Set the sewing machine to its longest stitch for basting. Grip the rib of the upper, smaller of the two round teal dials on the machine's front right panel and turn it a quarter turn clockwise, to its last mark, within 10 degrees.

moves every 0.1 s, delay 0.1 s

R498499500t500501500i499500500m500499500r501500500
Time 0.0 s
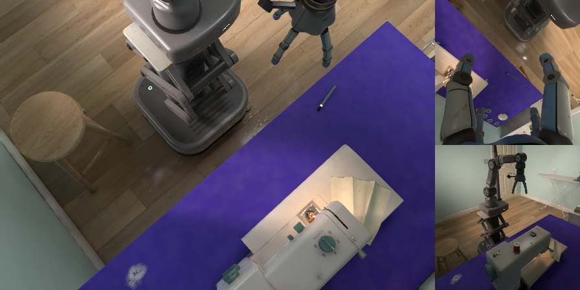C576 R543664347500600500575500566126t500427623i572500623m500572623r428500623e491620388

R496502492497499499500t500512500i488500500m500488500r512500500
R492506480492498498500
R487510470487497497500t500510499i490500499m500490499r510500499
R483514464484496496500t500507499i490500499m500490499r510500499
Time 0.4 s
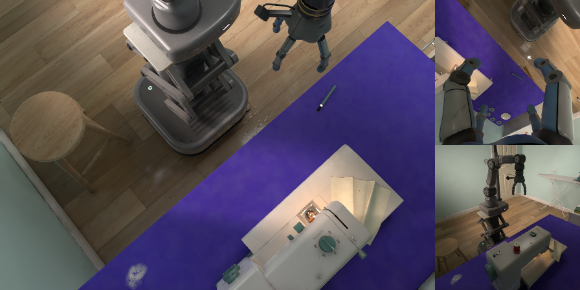C576 R541667339502599489574505568108t500439623i560500624m500560624r440500624e488619389

R482516460482495496500t500506500i489500500m500489500r511500500
R482517459481494497500t500505500i488500500m500488500r512500500
R482518459481494497500t500506500i488500500m500488500r512500500
R483518458482494497500t500507500i488500500m500488500r512500500
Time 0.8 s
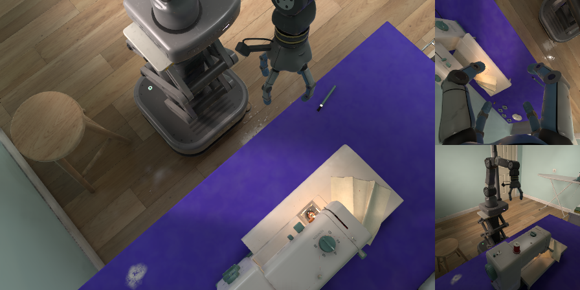C576 R534675321509593465568520570088t500446623i547500623m500548623r453500623e483617391

R482518457482495497500t500508500i488500500m500488500r512500500
R482517457482495496500t500508500i488500500m500488500r512500500
R482516459482494495500t500509500i488500500m500488500r512500500
R481515460482494496500t500511500i488500500m500488500r512500500
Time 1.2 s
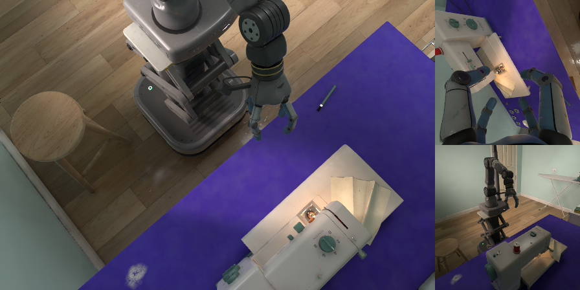C576 R527683302518580443564534569064t500456623i534500623m500534623r466500623e481617389

R481517460482494496500t500512500i488500500m500488500r512500500
R481519458482494495500t500512500i488500500m500488500r512500500
R480520458482492495500t500512500i494500500m500494500r506500500
R478519458483491495500t500512500i494500500m500494500r506500500
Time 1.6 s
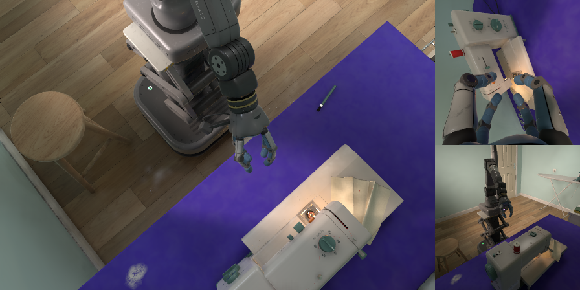C576 R520691284529562427560547565037t500471623i521500624m500521624r479500624e481620380

R477517458484491494500t500512500m500496500r504500500
R478516458484491494500t500507497i485500494m500485494r515500494
R479517460484491494500t500504500i498500500m500498500r502500500
R480518461484491493500t500509496i487500494m500487494r513500494
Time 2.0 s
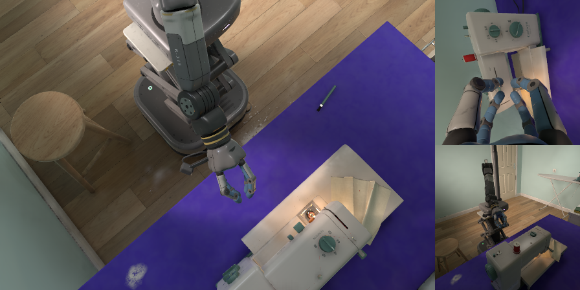C576 R512698266544542421555557561017t500482622i512500621m500512621r488500621e478629363

R480516460484491493500t500516492i480500487m500480487r520500487
R480515458484491493500t500499501i505500502m500505502r495500502
R480515459484492493500
R480517462483493493500
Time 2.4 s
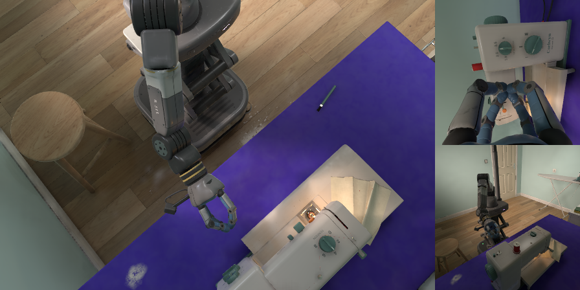C576 R504704248558519421554565554013t500486621i512500621m500512621r488500621e471648345

R482515469485495495500
R485511478488497496500
R491505488492498498500
R495501495496499499500
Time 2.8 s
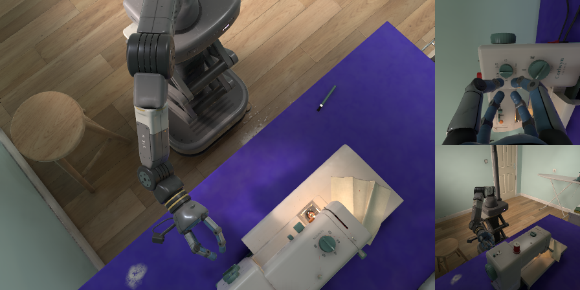C576 R498709238564501423554570546021t500483623i517500623m500517623r483500623e466667337

hold
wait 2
R500499501
hold
R500498502
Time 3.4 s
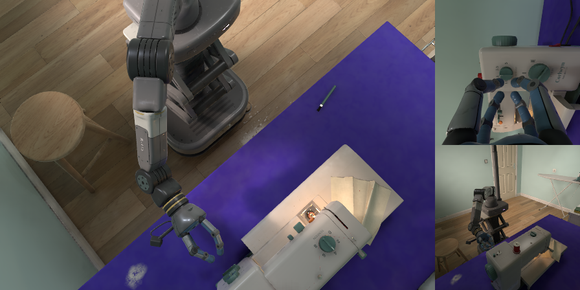C576 R498709238564500423554571545021t500483623i517500623m500517623r483500623e466668337

hold
R499498501
hold
hold
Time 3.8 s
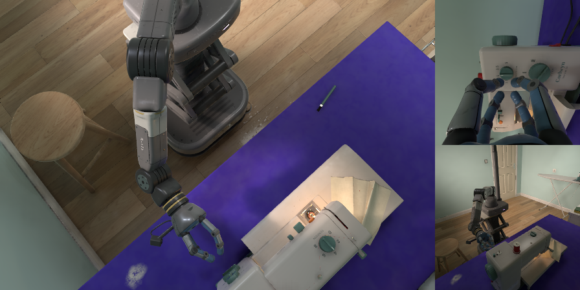C576 R498709238564500423554571545021t500483623i517500623m500517623r483500623e466668337

R503497495500499499500
R507496489
R510497485501498499500
R510498484501498499500
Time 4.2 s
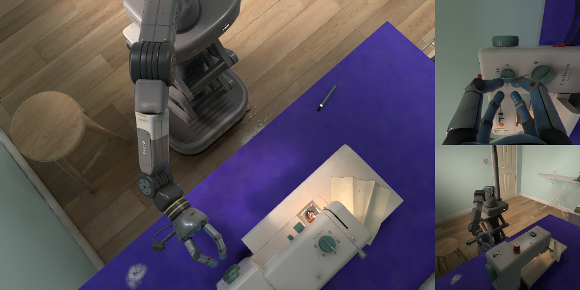C576 R501708233565500424554570547021t500483623i517500623m500517623r483500623e467673336

R509498486
R508498491
R506498495
R503498498
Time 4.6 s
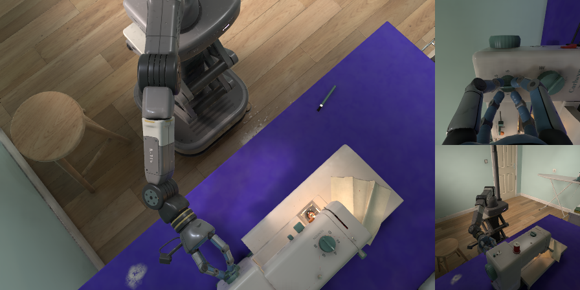C576 R504708229566500425554569548021t500483623i517500623m500517623r483500623e469681335

hold
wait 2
Rt500505500i495500500m500495500r505500500
hold
Ri495500500m500495500r506500500
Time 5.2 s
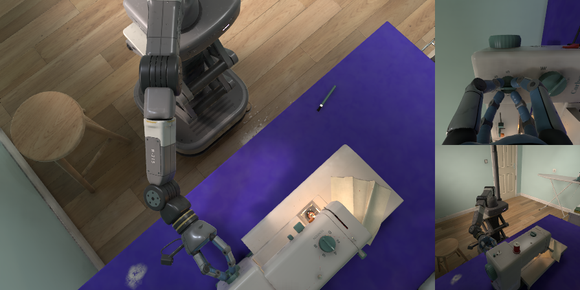C576 R505708228566500425554569547017t500485623i515500623m500515623r485500623e469682335

Rt500505500i495500500m500495500r505500500
Rt500503498i495500497m500495497r506500497
Rt500504497i492500495m500492495r509500495
hold
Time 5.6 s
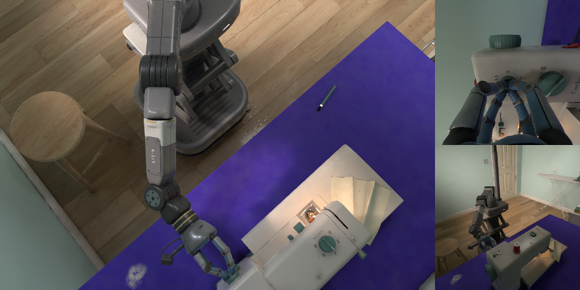C576 R505708228566500425554569547006t500490622i509500622m500510622r490500623e469682335

Rt500504499i493500497m500492497r508500496
Rt500504499i491500496m500491496r509500496
Rt500505498i490500495m500489495r510500495
Rt500505497i489500494m500488494r511500494
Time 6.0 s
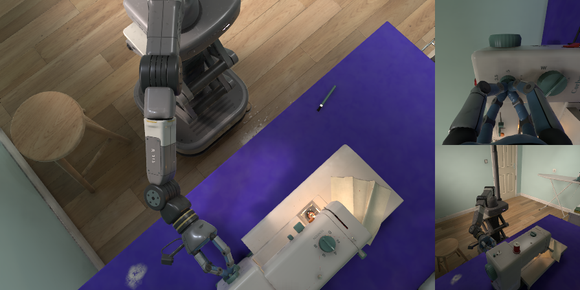C576 R505708229566500425554569547003t500492621i509500622m500509622r492500622e469682335

Rm500488493
R499499500504500494500
R499498500512500485500
R499498500521500476500
R499498500528500468500
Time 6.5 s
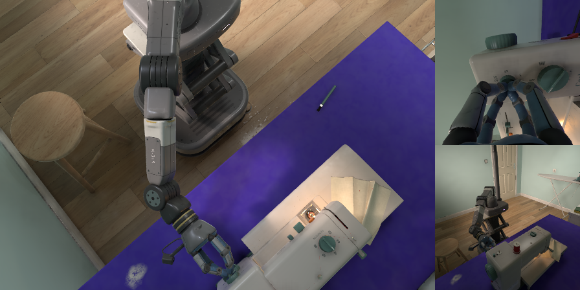C576 R505708229566500425563555555003t500492621i509500622m500509622r492500622e469682335

R499498500533500463500
R499498500534500462500
R499497500534500461500
R499497500534500461500
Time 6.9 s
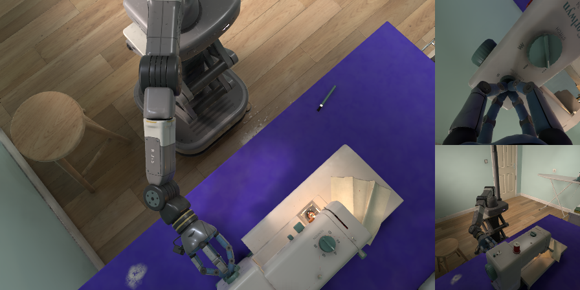C576 R505708229566500425573477564003t500492621i509500622m500509622r492500622e469682335

R500497501530500465500
R500497501524501472500
R500496501516500481500
R500496501507500492500
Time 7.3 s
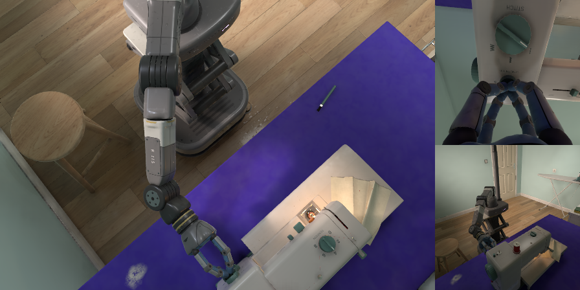C576 R505709229566501425554429546003t500492621i509500622m500509622r492500622e469682335

hold
hold
R499496502m500490494
R498496503t500497500i497500497m500499497r502500497
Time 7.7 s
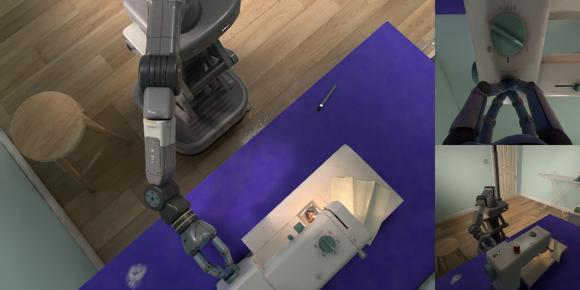C576 R505709229566501425553428545003t500492621i510500622m500508622r492500622e469681335

R496497505t500482502i514500501m500516501r485500501
R493497509t500474502i525500501m500527502r473500501
R488499515t500476501i526500500m500527502r473500502
R484502519t500486500i518500500m500518501
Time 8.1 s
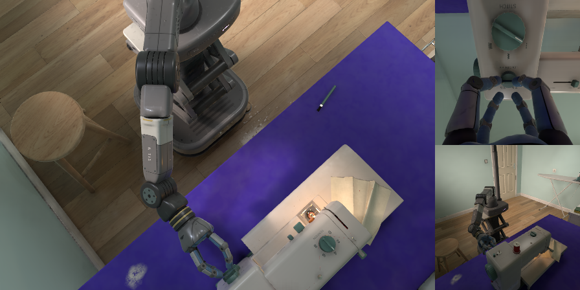C576 R502708232566500425553428546046t500469623i529500623m500528623r472500623e467675335

R481500523i508500500
R480498524
R484498520
R489499514
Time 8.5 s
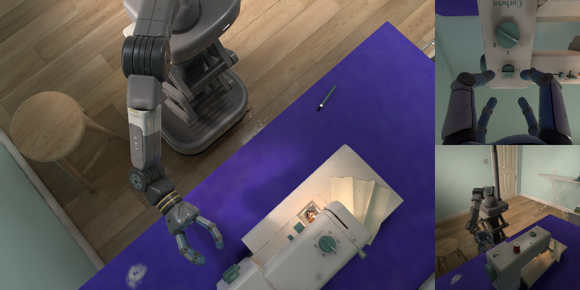C576 R495708240565500424553428545059t500464623i537500623m500536623r464500623e464667337

R493500508
R496499505
hold
hold
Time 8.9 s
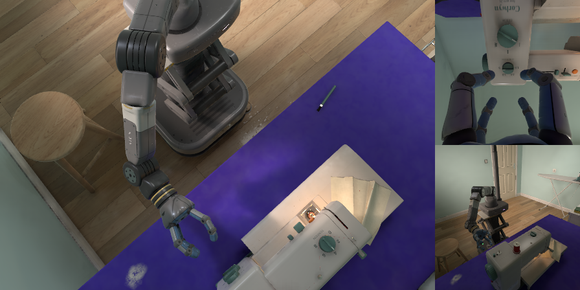C576 R492708243566500425553428545060t500464623i537500623m500537623r464500623e462664338

hold
hold
hold
hold
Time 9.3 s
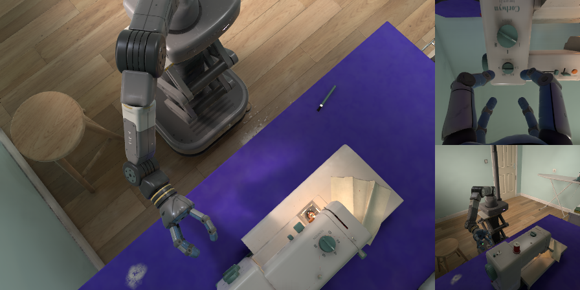C576 R492708243566501425553428545060t500464623i537500623m500537623r464500623e462664338

hold
hold
hold
hold
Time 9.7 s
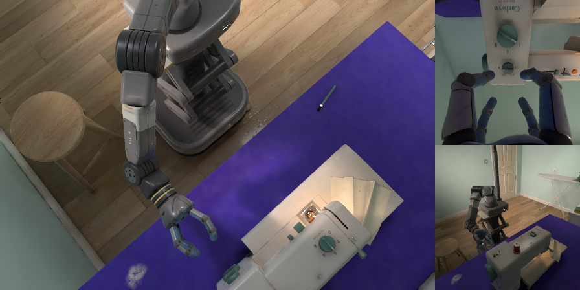C576 R492708243566501425553428545060t500464623i537500623m500537623r464500623e462664338

done
